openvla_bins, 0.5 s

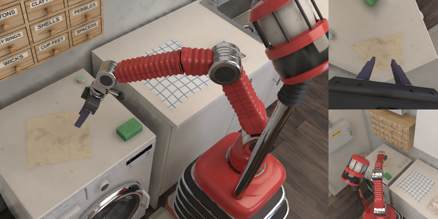R -335 36 1423, -52 59 62, -10 68 -72, 55. Camera 2120, 10 -65 -76

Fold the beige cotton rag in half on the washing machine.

63 105 192 143 66 110 73
